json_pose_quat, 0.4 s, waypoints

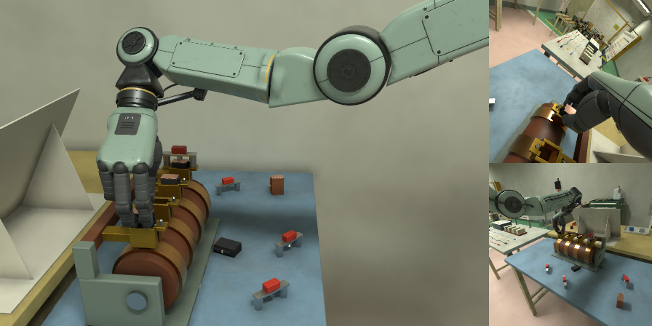R 744 -52 993, 2 2 -100, 1 100 2, 15, tips 19 39 149, 31 73 150, 8 73 150, -14 51 68. Base. Camera 528 546 1332, 8 -92 -38, -100 -8 -1
{"arm": {"position": [0.744, -0.052, 0.993], "rotation": [0.008, 0.003, 1.000, 0.010], "gripper": 0.015, "thumb": [0.019, 0.039, 0.149], "index": [0.031, 0.073, 0.150], "middle": [0.008, 0.073, 0.150], "ring": [-0.014, 0.051, 0.068]}, "base": [0.000, 0.000, 0.000]}

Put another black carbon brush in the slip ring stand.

{"arm": {"position": [0.744, -0.052, 0.994], "rotation": [0.012, 0.003, 1.000, 0.011], "gripper": 0.017, "thumb": [0.019, 0.038, 0.149], "index": [0.031, 0.074, 0.150], "middle": [0.008, 0.074, 0.150]}}
